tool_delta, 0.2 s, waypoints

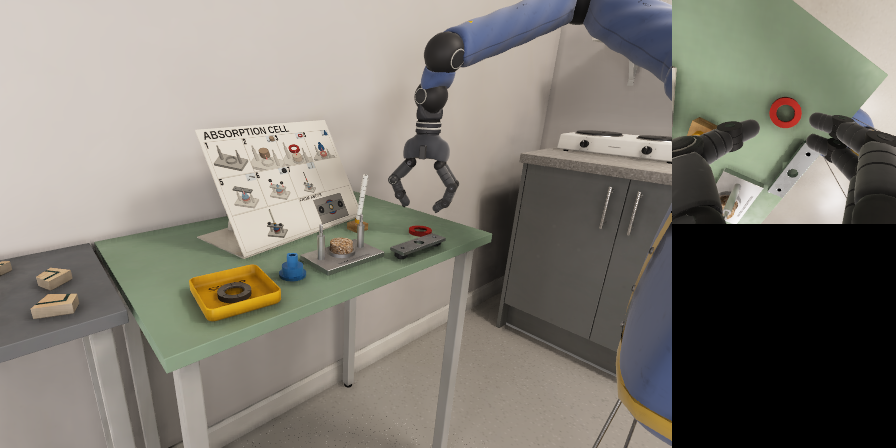R 223 282 975, 0 100 -1, 92 0 -40, 60, tips 0 -42 167, 15 41 169, -15 41 169. Base. Camera 359, 0 33 94, 100 -1 0

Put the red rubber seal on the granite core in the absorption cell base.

R500501537500501495499t500500500i500500500m500500500 B500500500
